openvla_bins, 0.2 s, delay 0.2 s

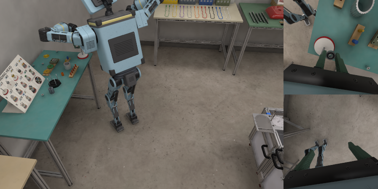R -122 -692 2322, 1 73 69, 84 -38 39, 110. L -642 -472 2177, 1 72 69, -100 0 2, 29. Base. Camera 2107, -2 -72 -70

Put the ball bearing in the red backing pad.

128 128 128 128 128 128 255 132 126 131 128 128 128 0 128 128 128
